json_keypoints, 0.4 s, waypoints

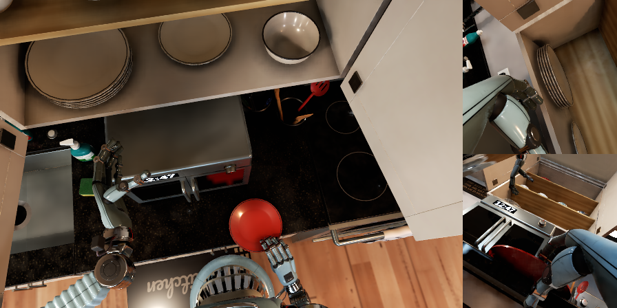R 215 -164 -6, 86 30 -41, 39 13 91, 51, tips 16 54 128, 25 122 128, 6 122 127, -11 121 123, -27 123 106. L 439 170 561, 63 -76 15, -76 -57 31, 108, tips 16 -23 126, 25 -155 127, 6 -155 127, -11 -156 122, -28 -156 103. Camera 166 -22 1310, 31 -6 -95, -18 -98 0
{"right": {"points": [111.3, -199.8, 43.6, 200.7, -168.8, -38.3, 228.5, -159.2, 26.5], "thumb": [16.4, 54.4, 128.0], "index": [24.5, 122.2, 127.6], "middle": [6.4, 121.8, 127.4], "ring": [-11.0, 120.8, 122.5], "little": [-27.3, 123.3, 106.3]}, "left": {"points": [363.2, 261.4, 542.2, 390.1, 133.8, 580.7, 487.6, 206.5, 540.7], "thumb": [16.2, -22.7, 126.3], "index": [24.8, -155.2, 127.4], "middle": [6.5, -155.2, 127.3], "ring": [-11.3, -155.9, 122.4], "little": [-27.9, -155.8, 103.0]}}

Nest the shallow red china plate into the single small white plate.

{"right": {"points": [110.1, -199.3, 40.2, 208.0, -166.3, -26.7, 225.8, -160.3, 24.5], "thumb": [16.4, 62.6, 126.6], "index": [24.5, 114.1, 127.6], "middle": [6.4, 113.8, 127.4], "ring": [-11.0, 113.9, 122.5], "little": [-27.3, 116.3, 106.3]}, "left": {"points": [363.3, 261.5, 542.5, 390.0, 133.8, 581.0, 487.6, 206.3, 540.9]}}
